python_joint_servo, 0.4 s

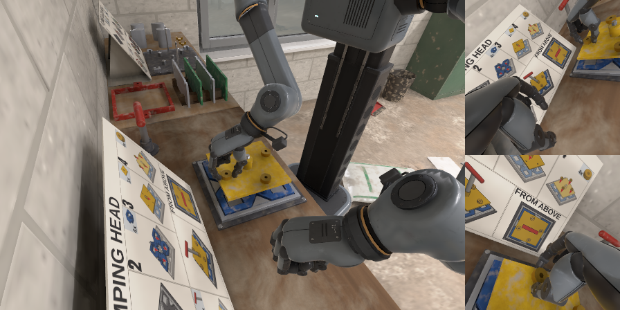R joints 94 9 -115 74 70 -72 133, 611 59 862, 1 -1 -100, 78 -63 1, 13, tips 16 25 123, 25 65 125, 6 45 64, -14 43 57. L joints 70 58 -101 43 -22 52 95, 686 328 915, 0 0 -100, -57 82 0, 24, tips 17 -19 124, 26 -74 125, 6 -44 75, -13 -41 66. Torso joints 691. Camera 906 402 1324, -51 -55 -66, -75 66 2
right.servo_j([1.635, 0.159, -2.002, 1.287, 1.228, -1.259, 2.325])
right.gripper.move(0.013)
right.move_thumb(0.016, 0.025, 0.123)
right.move_index(0.025, 0.065, 0.125)
right.move_middle(0.006, 0.045, 0.064)
right.move_ring(-0.014, 0.043, 0.057)
left.servo_j([1.222, 1.013, -1.758, 0.757, -0.377, 0.912, 1.659])
left.gripper.move(0.024)
left.move_thumb(0.017, -0.019, 0.124)
left.move_index(0.026, -0.074, 0.125)
left.move_middle(0.006, -0.044, 0.075)
left.move_ring(-0.013, -0.041, 0.066)
torso.move(0.691)

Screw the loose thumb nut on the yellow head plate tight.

right.servo_j([1.688, 0.412, -2.159, 1.543, 0.788, -0.673, 1.932])
right.gripper.move(0.017)
right.move_thumb(0.016, 0.024, 0.123)
right.move_index(0.025, 0.068, 0.125)
right.move_middle(0.006, 0.044, 0.064)
right.move_ring(-0.013, 0.043, 0.057)
left.servo_j([1.222, 1.010, -1.758, 0.753, -0.376, 0.913, 1.658])
